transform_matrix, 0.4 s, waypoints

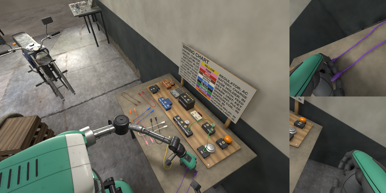R 530 -317 225, 3 8 -100, 97 -26 0, 15, tips 18 26 106, 17 67 107, 6 44 74, -9 40 66, -21 39 59. L 600 -87 -4, 3 1 -100, -45 89 0, 8, tips 17 -30 107, 18 -63 108, 7 -43 74, -10 -40 66, -21 -39 60. Base. Camera 294 -289 984, 26 64 -72, 89 -45 -8
right matrix: 0.259 0.965 0.027 0.530 0.962 -0.261 0.082 -0.317 0.086 0.005 -0.996 0.225; gripper: 0.015; thumb: 0.018 0.026 0.106; index: 0.017 0.067 0.107; middle: 0.006 0.044 0.074; ring: -0.009 0.040 0.066; little: -0.021 0.039 0.059
left matrix: -0.891 -0.453 0.032 0.600 -0.453 0.891 0.013 -0.087 -0.035 -0.003 -0.999 -0.004; gripper: 0.008; thumb: 0.017 -0.030 0.107; index: 0.018 -0.063 0.108; middle: 0.007 -0.043 0.074; ring: -0.010 -0.040 0.066; little: -0.021 -0.039 0.060
base: 0.000 0.000 0.000

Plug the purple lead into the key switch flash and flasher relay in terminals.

right matrix: 0.259 0.965 0.027 0.530 0.962 -0.261 0.082 -0.317 0.086 0.004 -0.996 0.225; gripper: 0.014
left matrix: -0.891 -0.453 0.031 0.600 -0.453 0.892 0.015 -0.087 -0.034 -0.001 -0.999 -0.005; gripper: 0.000; thumb: 0.017 -0.036 0.107; index: 0.018 -0.057 0.108
